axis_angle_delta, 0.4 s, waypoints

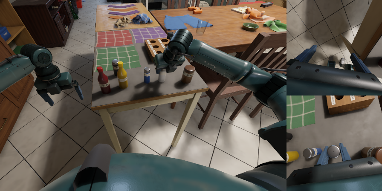R 556 -241 807, 50 -1 -87, 0 -100 1, 33. L 543 195 755, 0 0 -100, 0 -100 0, 110. Base. Head -16 48. Camera 105 -22 1181, 64 -18 -74, -27 -96 0

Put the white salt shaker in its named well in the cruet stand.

right position: 1.1 -0.7 4.8; rotation: 0.90 -0.43 0.02 0.5; gripper: 2.8
left position: 0.0 0.0 0.0
